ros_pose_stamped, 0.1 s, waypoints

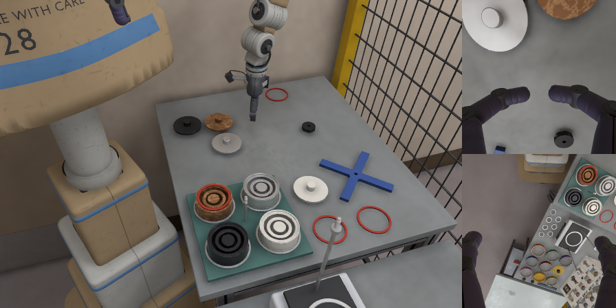R 281 -35 586, 0 0 -100, 0 100 0, 126, tips 0 -74 146, 0 74 147. L 27 484 80, 0 0 -100, -68 73 0, 18, tips 0 18 130, 0 -17 131. Base. Camera 660 -111 740, -57 45 -69, 63 78 -1
right_pose: {position: {x: 0.2815, y: -0.0348, z: 0.5858}, orientation: {x: 0.000, y: -1.000, z: 0.001, w: 0.001}}
right_gripper: {position: 0.1261}
right_thumb: {thumb_x: 0.0000, thumb_y: -0.0744, thumb_z: 0.1461}
right_index: {index_x: 0.0000, index_y: 0.0736, index_z: 0.1467}
left_pose: {position: {x: 0.0272, y: 0.4836, z: 0.0803}, orientation: {x: 0.368, y: -0.930, z: 0.001, w: 0.003}}
left_gripper: {position: 0.0185}
left_thumb: {thumb_x: 0.0000, thumb_y: 0.0180, thumb_z: 0.1305}
left_index: {index_x: 0.0000, index_y: -0.0171, index_z: 0.1308}
base: {forward: 0.0000, left: 0.0000, turn_left: 0.000}

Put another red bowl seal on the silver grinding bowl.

right_pose: {position: {x: 0.2817, y: -0.0352, z: 0.5858}, orientation: {x: 0.000, y: -1.000, z: 0.001, w: 0.000}}
left_pose: {position: {x: 0.0082, y: 0.5316, z: 0.0769}, orientation: {x: 0.397, y: -0.918, z: 0.001, w: 0.002}}
left_gripper: {position: 0.0183}
left_index: {index_x: 0.0000, index_y: -0.0171, index_z: 0.1307}
base: {forward: 0.0000, left: 0.0001, turn_left: -0.001}
